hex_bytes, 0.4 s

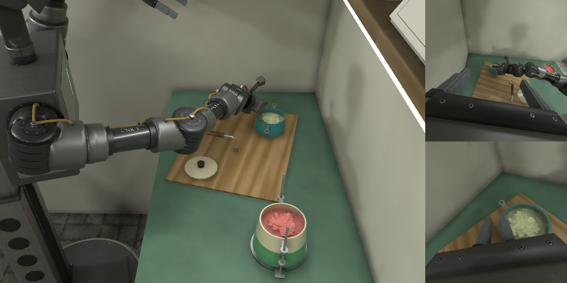R 173 847 1270, 48 55 68, 76 12 -64, 18. L -117 511 1342, 84 51 -19, -22 -1 -98, 110. Base. Camera 947, 0 63 78, 100 1 0

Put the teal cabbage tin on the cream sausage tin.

6D283E8D0800800800D5B800800800800800800000800800800
